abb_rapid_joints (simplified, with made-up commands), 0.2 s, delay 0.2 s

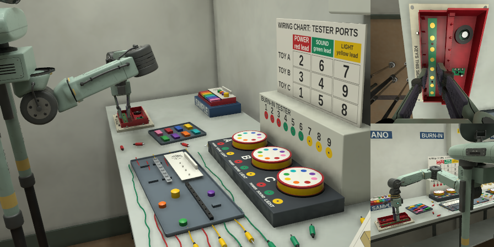R joints -4 105 -93 103 -77 84 16, 506 412 47, 0 0 -100, 100 1 0, 21. Torso joints 618. Base. Camera 420 -1267 522, 20 93 -31, 97 -24 -9
MoveAbsJ [-3.8,104.6,-93.3,103.4,-76.6,83.7,15.6], v10, fine, tool0;
g_MoveTo 21.3;
Set_torso [617.9];
Set_base [0.0,0.0,0.0];

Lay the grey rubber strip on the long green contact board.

MoveAbsJ [-0.1,106.2,-90.9,106.3,-74.8,84.8,15.1], v100, fine, tool0;
g_MoveTo 26.3;
